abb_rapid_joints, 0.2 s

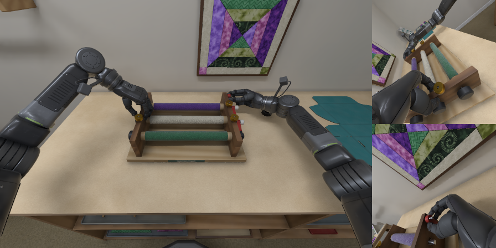R joints 67 38 -48 54 131 -49 15, 695 -202 93, -2 99 -14, 99 0 -14, 11, tips 15 33 124, 24 60 126, 6 59 125, -10 40 66, -21 39 59. L joints 83 37 -53 77 101 -91 -50, 553 168 107, 0 -1 -100, -2 100 -1, 12, tips 14 -35 123, 20 -61 126, 8 -62 126, -10 -43 56, -22 -42 50. Torso joints 195. Base. Head 0 36. Camera 154 -2 461, 71 0 -70, 0 -100 0
T_ROB_R: MoveAbsJ [67.3,37.8,-47.6,54.0,130.7,-48.7,14.7], vmax, fine, tool0;
T_ROB_R: g_MoveTo 11.4;
T_ROB_R: Set_thumb [14.8,33.3,124.4];
T_ROB_R: Set_index [23.9,60.1,126.0];
T_ROB_R: Set_middle [6.0,59.3,124.9];
T_ROB_R: Set_ring [-9.8,40.1,65.7];
T_ROB_R: Set_little [-21.0,39.2,59.1];
T_ROB_L: MoveAbsJ [82.9,37.1,-52.7,77.3,101.0,-90.6,-50.3], vmax, fine, tool0;
T_ROB_L: g_MoveTo 11.5;
T_ROB_L: Set_thumb [14.4,-34.9,123.4];
T_ROB_L: Set_index [20.3,-61.0,125.9];
T_ROB_L: Set_middle [7.9,-61.7,125.6];
T_ROB_L: Set_ring [-10.0,-42.9,55.7];
T_ROB_L: Set_little [-22.0,-42.1,50.4];
Set_torso [195.2];
Set_base [0.0,0.0,0.0];
Set_head [-0.1,36.3];

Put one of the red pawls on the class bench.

T_ROB_R: MoveAbsJ [67.4,37.9,-47.5,53.9,130.7,-48.9,14.6], vmax, fine, tool0;
T_ROB_R: g_MoveTo 0.0;
T_ROB_R: Set_thumb [15.8,40.3,122.4];
T_ROB_R: Set_index [22.9,55.1,124.0];
T_ROB_R: Set_middle [6.0,56.3,123.9];
T_ROB_R: Set_ring [-9.8,40.1,62.9];
T_ROB_R: Set_little [-20.9,39.2,56.2];
T_ROB_L: MoveAbsJ [83.0,37.1,-52.7,77.1,100.9,-90.8,-50.5], vmax, fine, tool0;
T_ROB_L: g_MoveTo 0.3;
T_ROB_L: Set_thumb [22.3,-76.7,98.4];
T_ROB_L: Set_index [19.6,-34.9,114.0];
T_ROB_L: Set_middle [4.8,-41.7,115.6];
T_ROB_L: Set_ring [-10.1,-43.2,55.6];
T_ROB_L: Set_little [-21.6,-42.1,50.3];
Set_base [0.3,0.0,0.0];
